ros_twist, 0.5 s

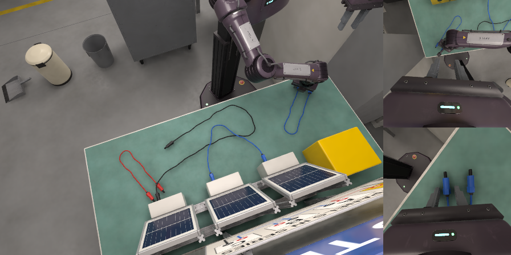R 398 89 17, -17 29 -94, 87 50 0, 36. L 422 49 482, 8 -5 -100, -48 -88 1, 36. Base. Camera 657 -718 1092, -35 17 -92, 56 83 -6

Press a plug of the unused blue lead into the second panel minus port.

right_twist: {linear: {x: -0.002, y: 0.001, z: -0.003}, angular: {x: 0.00, y: 0.00, z: 0.01}}
right_gripper: {position: 0.000}
left_twist: {linear: {x: 0.000, y: 0.000, z: 0.000}, angular: {x: 0.00, y: 0.00, z: 0.00}}
left_gripper: {position: 0.036}
cmd_vel: {linear: {x: 0.000, y: 0.000}, angular: {z: 0.000}}
